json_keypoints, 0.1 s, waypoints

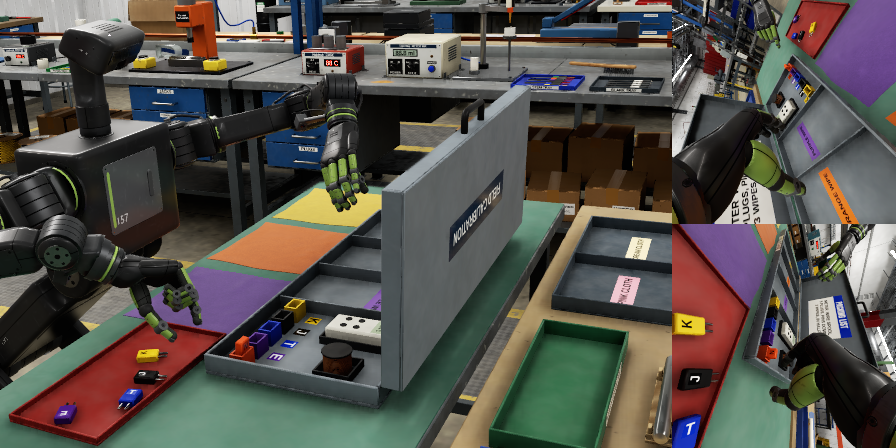R 440 -324 105, 58 -6 -81, 26 96 11, 21, tips 15 21 125, 15 72 125, 7 44 74, -10 40 66, -21 39 60. L 524 130 183, 41 1 -91, -2 100 1, 90, tips 15 6 124, 21 -99 126, 4 -100 126, -13 -100 122, -28 -100 105. Base. Camera 1185 -1250 679, -42 84 -34, 90 44 -5
{"right": {"points": [370.6, -316.7, 202.7, 435.0, -343.9, 103.0, 445.8, -304.3, 107.7], "thumb": [15.0, 21.4, 124.5], "index": [15.3, 71.9, 125.4], "middle": [6.5, 43.5, 74.2], "ring": [-9.8, 40.2, 65.9], "little": [-20.9, 39.4, 59.7]}, "left": {"points": [475.0, 128.0, 291.9, 523.4, 184.8, 182.9, 525.5, 74.5, 182.3], "thumb": [14.8, 5.9, 124.2], "index": [21.1, -99.4, 125.6], "middle": [4.5, -99.6, 125.7], "ring": [-12.9, -99.5, 121.6], "little": [-28.3, -99.5, 105.0]}, "base": [0.0, 0.0, 0.000]}

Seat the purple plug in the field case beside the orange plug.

{"right": {"points": [366.3, -344.8, 213.0, 410.4, -370.3, 102.3, 427.0, -332.3, 108.1], "thumb": [15.9, 21.2, 124.5], "index": [15.2, 71.8, 125.4], "middle": [6.5, 43.5, 74.0], "ring": [-9.9, 41.2, 65.3], "little": [-21.1, 39.2, 58.2]}, "left": {"points": [475.9, 128.5, 292.1, 523.7, 185.4, 182.9, 525.8, 75.0, 182.1], "thumb": [14.9, 5.2, 124.2], "index": [21.0, -98.5, 125.6], "middle": [4.5, -99.8, 125.7], "ring": [-12.8, -99.2, 121.5], "little": [-28.2, -99.7, 105.1]}, "base": [0.3, 0.0, 0.000]}
